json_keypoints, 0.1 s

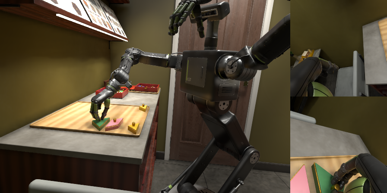R 581 -50 903, 9 3 -100, 95 29 9, 5, tips 16 37 124, 24 57 125, 6 56 125, -10 40 62, -20 39 55. L 343 255 1275, 0 0 -100, -100 0 0, 96, tips 15 12 123, 21 -106 124, 4 -106 125, -13 -107 122, -28 -104 102. Base. Camera 705 789 1196, -38 -90 -22, -93 38 4
{"right": {"points": [570.6, -52.9, 1022.5, 569.0, -53.5, 901.9, 592.7, -46.3, 904.1], "thumb": [15.5, 36.6, 124.1], "index": [24.0, 57.1, 125.2], "middle": [6.0, 55.9, 125.4], "ring": [-9.9, 39.8, 61.5], "little": [-20.5, 39.3, 55.2]}, "left": {"points": [343.5, 255.7, 1395.0, 285.3, 255.4, 1275.0, 401.3, 255.5, 1274.9], "thumb": [15.0, 12.0, 123.1], "index": [21.1, -105.7, 124.2], "middle": [4.0, -106.2, 125.3], "ring": [-12.6, -106.9, 121.5], "little": [-28.2, -104.4, 102.2]}, "base": [0.0, 0.0, 0.000]}

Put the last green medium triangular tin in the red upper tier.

{"right": {"points": [570.4, -52.9, 1023.0, 571.2, -52.7, 902.6, 590.2, -46.9, 904.4], "thumb": [15.8, 47.4, 120.8], "index": [22.8, 51.9, 123.5], "middle": [5.9, 50.0, 123.1], "ring": [-9.9, 39.9, 59.8], "little": [-20.5, 39.1, 54.0]}, "left": {"points": [343.2, 255.5, 1395.0, 285.1, 255.3, 1275.1, 401.1, 255.5, 1275.0]}}
